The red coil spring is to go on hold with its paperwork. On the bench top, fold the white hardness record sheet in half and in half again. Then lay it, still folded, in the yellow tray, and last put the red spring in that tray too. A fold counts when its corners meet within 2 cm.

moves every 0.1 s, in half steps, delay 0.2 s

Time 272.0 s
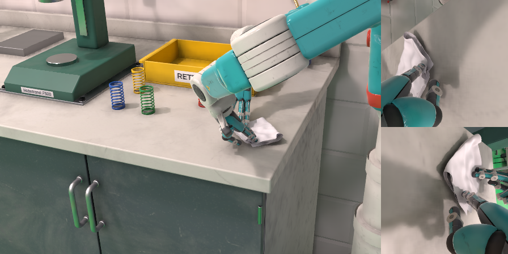C527 R519616501474595516503517402037t521555559i517598560m502605563r493524539l486525536e573565529 L509614462464592513417474450036t520445559i516402560m501395562r494475539l486475536e524550410

hold
L504498501
L509490503
L509482503
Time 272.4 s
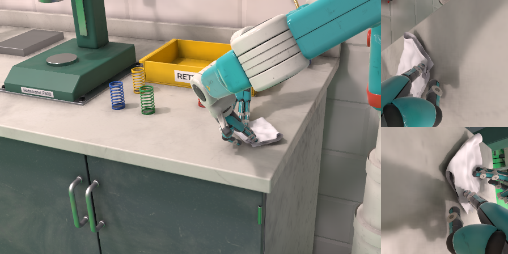C527 R519616501474595515503517401037t521555559i517598560m502605563r493524539l486525536e573565529 L510614462464592513417474451036t520445559i516403561m501396563r494475539l486475536e524549410

L505472503
L495462505
L485458507
L479464505
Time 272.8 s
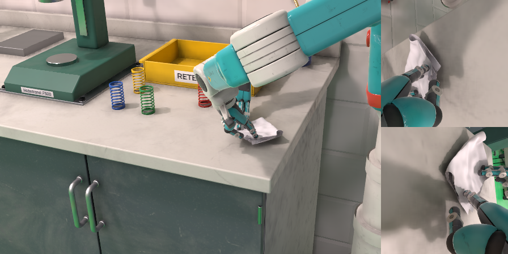C527 R519616501474595515503517401037t521555559i517598560m502605563r493524539l486525536e573565529 L510608463462592512417473451033t520445559i518405564m503399567r494475539l486475536e523547409

L478474504
L486488500
hold
L502498500
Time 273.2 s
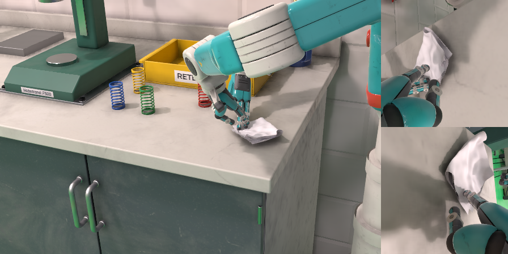C527 R519616501474595515503517401037t521555559i517598560m502605563r493524539l486525536e573565529 L505603464462592512417473451033t520445559i518405564m503399567r494475539l486475536e522545409

hold
R502498500500500500500
hold
hold
hold
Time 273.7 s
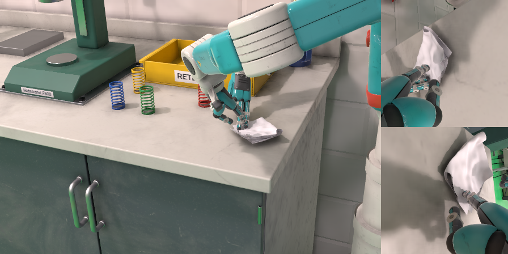C527 R519615501474595514503515401036t521555559i517597562m502604565r493524539l486525536e573565529 L505603464462592512417473451033t520445559i518405564m503399567r494475539l486475536e522545409

hold
hold
R504504501504500501500
R504508501506502501500 L502500502
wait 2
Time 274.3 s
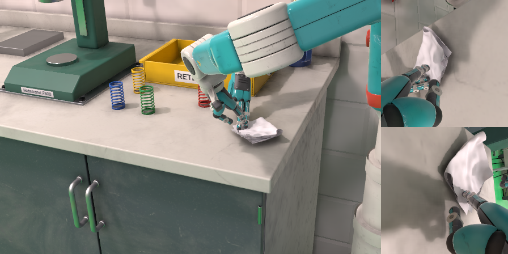C527 R519616501473595515503517401037t521555559i516598560m501605563r493524539l486525536e573565529 L505603464462592512417473451033t520445559i518405564m503399567r494475539l486475536e522545409

hold
L514502486
R502504502 L522508476
L519522479
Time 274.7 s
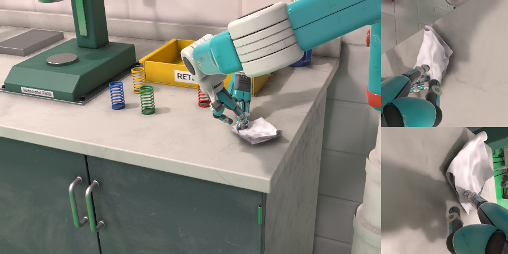C527 R519616501473595515503516401037t521555559i516598559m501605562r493524539l486525536e573565529 L506603463462592512417473451033t520445559i518405564m503399567r494475539l486475536e523545408

L510536488
L505536493
L503530495
L504522497
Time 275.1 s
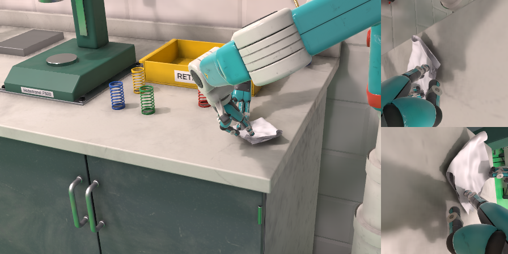C527 R519616501473595515503516401037t521555559i516598559m501605562r493524539l486525536e573565529 L508610460462592512417473451033t520445559i518405564m503399567r494475539l486475536e524547407

L502516498
L500514498
L499512496
L500510498
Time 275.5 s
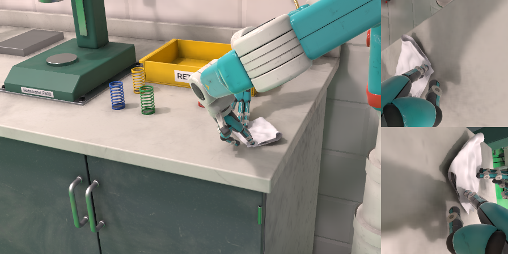C527 R519616501473595515503517401037t521555559i516598559m501605562r493524539l486525536e573565529 L508613460463592513417473451035t520445559i517403562m502397565r494475539l486475536e524549408

hold
hold
hold
R504502499
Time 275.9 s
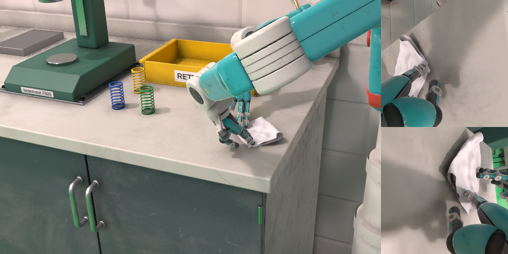C527 R519616501473595515503516401037t521555559i516598559m501605562r493524539l486525536e573565529 L508614460464592513417475451036t520445559i516402560m501396563r494475539l486475536e524550408

R504498497
R503496495
R503494495
R503494493
R505496491
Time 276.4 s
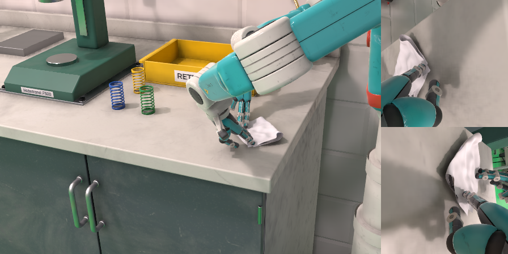C527 R519615500474595516503517402035t521555559i517596563m502603565r493524539l486525536e573565530 L508614460464592514417475451036t520445559i516402560m501396563r494475539l486475536e524550408

R505498491
R505498493
R505498495
hold
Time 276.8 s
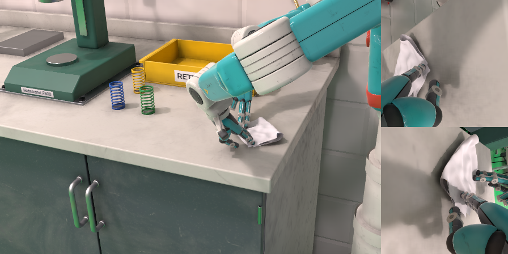C527 R520614498474595517502518402034t521555559i517595564m502602567r493524539l486525536e573565529 L508614460464592514417475451036t520445559i516402560m501396563r494475539l486475536e524550408

hold
hold
R502494500 L504498501
R502486498 L509490505
R502476500 L507480505
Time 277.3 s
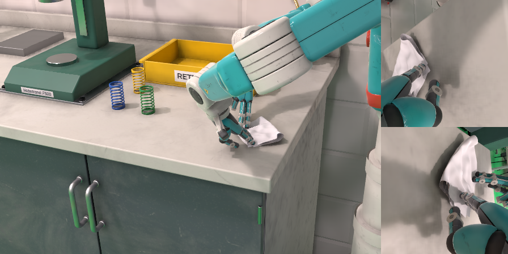C527 R520614498474595517502518402034t521555559i517594564m502602567r493524539l486525536e573565530 L508614460464592514417475451036t520445559i516402560m501396563r494475539l486475536e524550408

R503470504 L503468506
R495464509 L489460510
R488462516 L478456514
R485470519 L474464516
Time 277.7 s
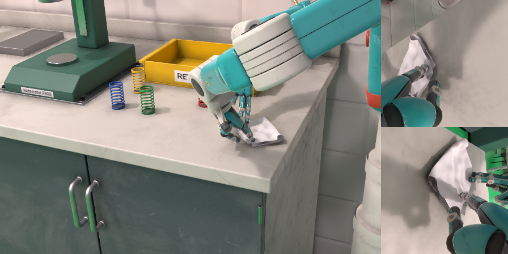C527 R519608499473595517502518402034t521555559i518595564m503602567r493524539l486525536e573563531 L508608461462592512417473451033t520445559i518405564m503399567r494475539l486475536e524547407

R488480516 L478476514
R495490509 L487488508
hold
R504498499
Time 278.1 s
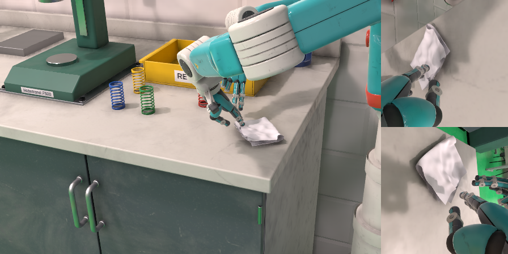C527 R516604502474595517502518402034t521555559i518595564m503602567r493524539l486525536e571560532 L503603463462592512417473451033t520445559i518405564m503399567r494475539l486475536e522545410

hold
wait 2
R502498502498500500500 L502498500
hold
hold
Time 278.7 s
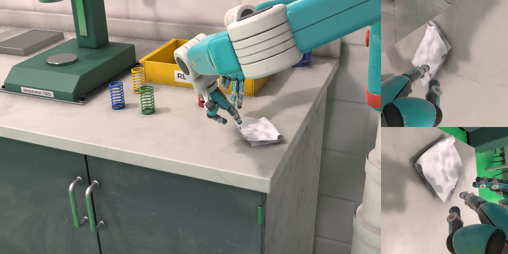C527 R516604502474595517502518402034t521555559i518595564m503602567r493524539l486525536e571560532 L502603464462592512417473451033t520445559i518405564m503399567r494475539l486475536e522545410

hold
hold
R504500499500498500500 L504498501
hold
hold
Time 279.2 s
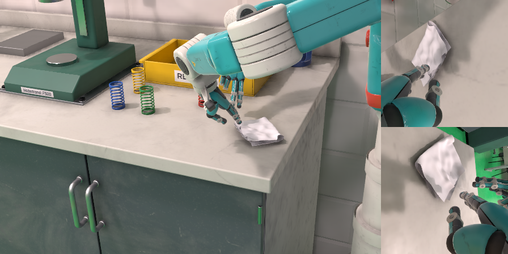C527 R516604502473595516503518402034t521555559i518595564m503602567r493524539l486525536e571560532 L502603464462592512417473451033t520445559i518405564m503399567r494475539l486475536e522545410

R522502500 L504504513
R541506501 L504510528
R551508502 L504514536
R551510502 L504518536
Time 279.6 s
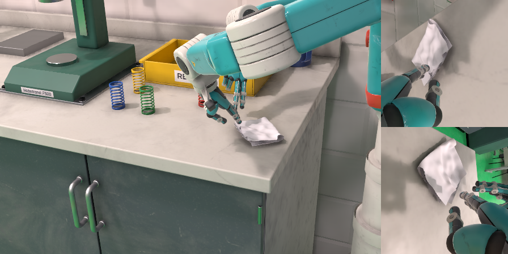C527 R520605502473595516503518402034t521555559i518595564m503602567r493524539l486525536e574561534 L502604466462592512417473451033t520445559i518405564m503399567r494475539l486475536e522546412

R547520501 L503522528
R539530502 L503524520
R522532500 L502520510
R510530500 L503516504
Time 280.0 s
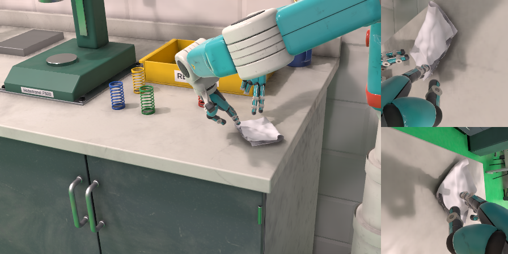C527 R529610503473595516503518402034t521555559i518595564m503602567r493524539l486525536e582563537 L502609473462592512417473451033t520445559i518405564m503399567r494475539l486475536e521550419

R504524499 L502512500
R502516500 L502510498
R502512502 L502510498
R503512504 L502510498
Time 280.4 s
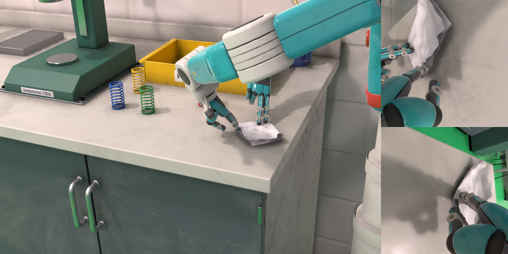C527 R530614503473595516503517402034t521555559i518595564m503602567r493524539l486525536e583565536 L502612473462592512417473451033t520445559i518405564m503399567r494475539l486475536e521551420

R503508504
hold
hold
Li500499498
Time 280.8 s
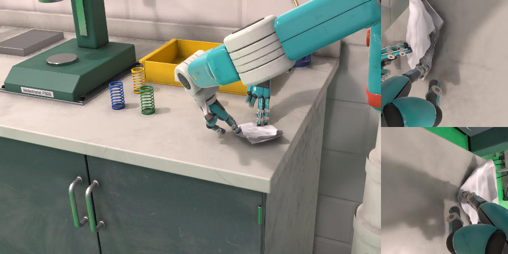C527 R530615503473595515503516401036t521555559i517597561m501604564r493524539l486525536e583565536 L502613473462592513417473451033t520445559i518405564m502399566r494475539l486475536e522552421

Li500498496
Li500499498
L506500499i500501501
L508498501
L510498500
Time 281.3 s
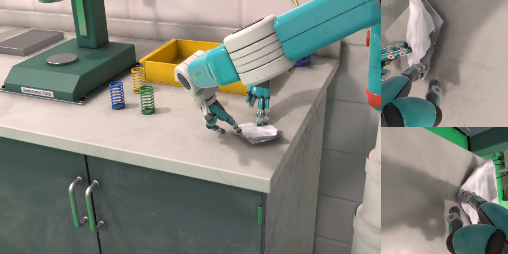C527 R530615503473595515503516401036t521555559i517597561m502604564r493524539l486525536e583565536 L502613473463592513417473451034t520445559i518404562m502399567r494475539l486475536e522552420

L512500500
L512500500
L510500500
hold
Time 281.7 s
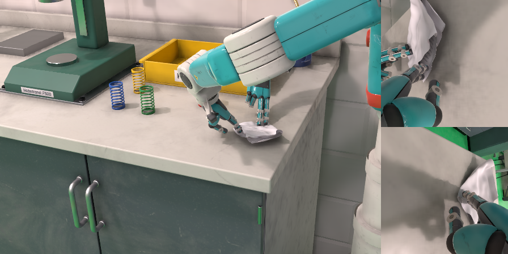C527 R530615503473595515503516401036t521555559i517597561m502604564r493524539l486525536e583565536 L504613473463592513417473451032t520445559i517406564m501400568r494475539l486475536e522552420

hold
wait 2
R504496497 L502504500
R505486493 L502506500
R503472493 L502508500
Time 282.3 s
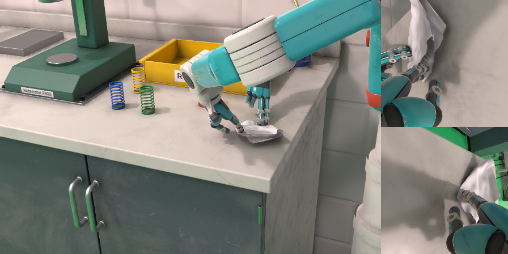C527 R530615503473595515504516401036t521555559i517597561m502604564r493524539l486525536e583565536 L504613473463592513417473451032t520445559i517406564m501400568r494475539l486475536e522552420

R497464496 L500508498m505501502
R481472495 Li502502503m507503505
R468488493 L502506500i503504506m509506508
R473510494 Li504506507m511510511
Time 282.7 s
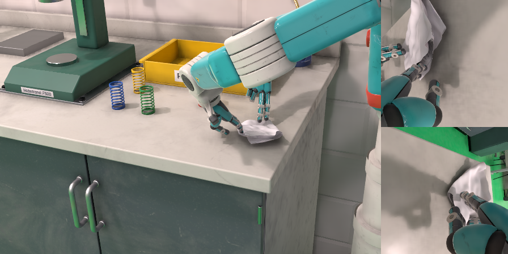C527 R529610502473595516503517402034t521555559i518595564m503602567r493524539l486525536e581564537 L504614473463592513417474450035t520445559i516403561m500396564r494475539l486475536e522553420

R490524500 Li504509510m511513513
R517520503 Li504511511m512511511
R533510505 Li503511511m511508507
R532510507 Li502507507m510504502
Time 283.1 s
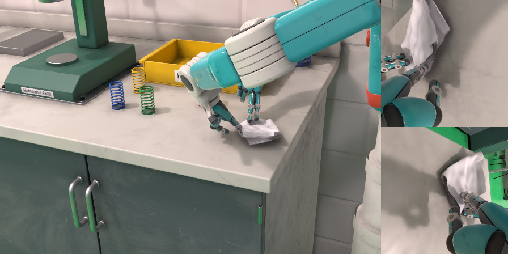C527 R525612502474595516503517402034t521555559i518595564m503602567r493524539l486525536e579565534 L504613474464592514417475450034t520445559i518405564m503398566r494475539l486475536e522553420

R519512507 Li501502502m509498496
R509514505 Li501497496m507495491
R503514506 Li500495492m505495491
R503512504 Li500495492m503495491
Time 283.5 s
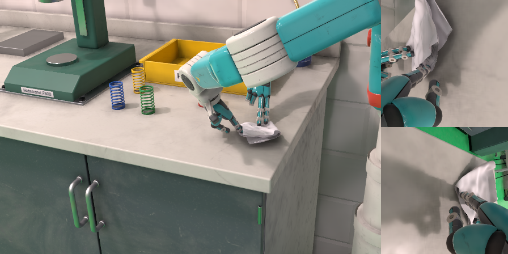C527 R530615503473595516503517402034t521555559i517595563m502602566r493524539l486525536e583565536 L504613474465593514417476450034t520445559i519405564m505398566r494475539l486475536e522553420

Li500495492m500498497
Li500496492m498503504
Li500500499m498505507
Lt500500499i500505507m499506508
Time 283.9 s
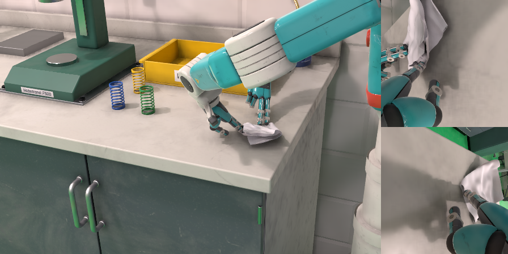C527 R530616504473595514503516401037t521555559i517598559m501605562r493524539l486525536e583566536 L504614473463592513417474450039t521445559i518399555m504393559r494475539l486475536e522553420

Li500505508m499511513
Lm500515516
Li501504505m501515515
Li502504504m503515515
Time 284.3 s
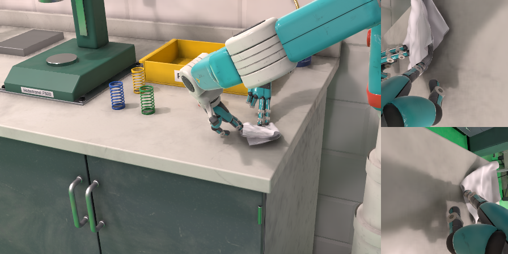C527 R530616504473595514503516401037t521555559i516598559m500605562r493524539l486525536e583566536 L504614473463592513417474451036t521445558i517402559m502395562r494475539l486475536e522553420

Li502504504m504515514
Li501505505m506515514
L500504498i501502503m506515514
L504500497i500502504m507516514
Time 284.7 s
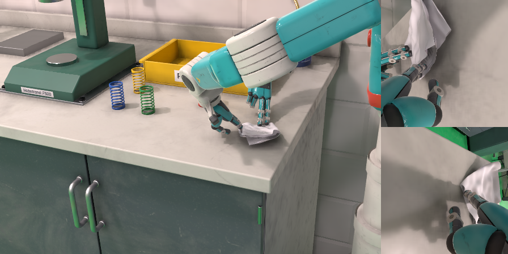C527 R530616504473595514503516401037t521555559i516598559m500605562r493524539l486525536e583566536 L504614474464592514417475451034t521445558i518404562m502397565r494475539l486475536e522553420

L506494499m507517514
L506488499i500501501
L499482494i500500499m506513509
L484470486m503505504
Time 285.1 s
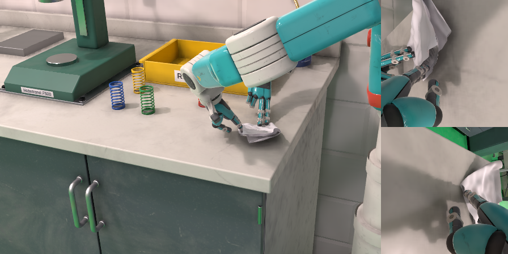C527 R530616504473595514503516401037t521555559i516598559m501605562r493524539l486525536e583566536 L505612474464592513417475451031t521445558i518406565m504403571r494475539l486475536e522552420

L474458476m498493494
L478454467i500499499m495488490
L488458461m495490491
L496468464e501476471
